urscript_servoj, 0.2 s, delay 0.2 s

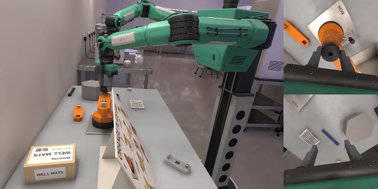R joints 109 42 -119 96 -77 73 -2, 623 -254 298, 0 0 -100, 77 -64 0, 70. L joints 89 12 -105 68 95 -75 91, 690 25 203, 0 0 -100, -58 81 0, 46. Torso joints 755. Base. Camera 818 959 515, -30 -89 -34, -95 29 9
servoj([1.9106, 0.7369, -2.0724, 1.6731, -1.3455, 1.2781, -0.0358]) # right
rq_move(92) # right
servoj([1.5600, 0.2019, -1.8380, 1.1864, 1.6573, -1.3121, 1.5960]) # left
rq_move(149) # left
set_torso([0.755])
set_base([0.000, 0.000, 0.0000])

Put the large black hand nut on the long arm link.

servoj([1.9101, 0.7363, -2.0724, 1.6720, -1.3452, 1.2781, -0.0364]) # right
servoj([1.5554, 0.2003, -1.8378, 1.1838, 1.6539, -1.3104, 1.5960]) # left
rq_move(172) # left
set_base([0.000, 0.000, -0.0001])
